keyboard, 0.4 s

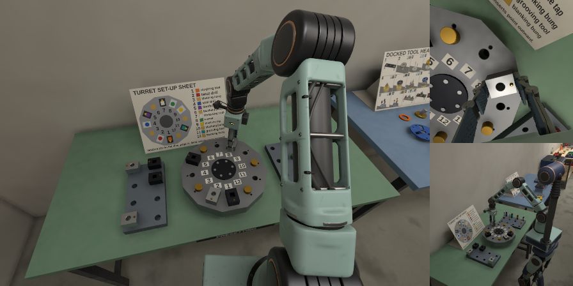R 75 646 566, 0 100 0, 31 1 95, 52. Base. Camera 724, 0 76 65, 100 0 0

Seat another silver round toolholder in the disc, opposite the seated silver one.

> z10
